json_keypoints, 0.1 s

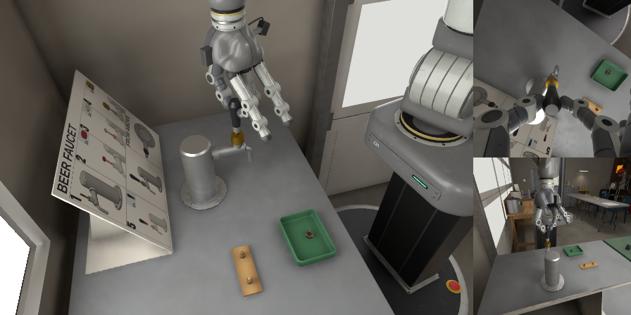R 432 -192 255, 0 0 -100, -31 95 0, 21, tips 0 -24 175, 30 119 162, 0 20 177, -30 119 162. Camera 647 355 678, -25 -67 -70, -91 41 -6
{"arm": {"points": [431.9, -192.1, 375.4, 438.1, -211.5, 255.4, 425.4, -173.0, 255.4], "thumb": [0.0, -23.6, 174.6], "index": [30.3, 119.2, 161.6], "middle": [0.0, 20.2, 176.6], "ring": [-30.3, 119.0, 161.7]}}

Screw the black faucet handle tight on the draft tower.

{"arm": {"points": [432.0, -192.0, 376.3, 432.1, -204.9, 256.3, 433.7, -179.4, 256.3], "thumb": [0.0, 7.8, 158.6], "index": [30.3, 111.2, 167.6], "middle": [0.0, -26.2, 148.3], "ring": [-30.3, 111.0, 167.7]}}
